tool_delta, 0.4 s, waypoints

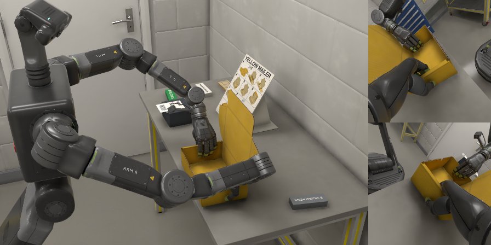R 128 980 1120, -3 100 1, -65 -3 76, 2, tips 23 54 116, 21 76 127, 2 65 126, -15 58 126, -30 93 108. L 38 960 1368, 1 100 -4, -29 4 96, 4, tips 17 -38 122, 23 -56 124, 5 -57 124, -12 -59 120, -27 -59 109. Base. Camera 1802, -1 51 86, 100 3 0

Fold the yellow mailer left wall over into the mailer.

R501498500498499500498t501523482i500497500m501493498r500499499l500501500 L501496500500500500496t503471485i497516493m500507497r500502499l500501500 B514530499
